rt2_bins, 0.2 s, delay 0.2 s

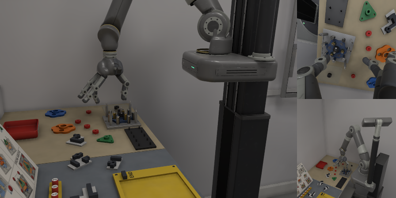R 462 -134 125, 0 0 -100, 95 31 0, 100, tips 0 -62 176, 30 122 160, 0 61 178, -30 125 157. Base. Camera 500 1081 467, -16 -95 -28, -99 16 2

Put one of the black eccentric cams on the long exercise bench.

0 121 127 128 128 129 141 87 128 128 128 128 128 128 128 128 128 128 128 128 128 128 128
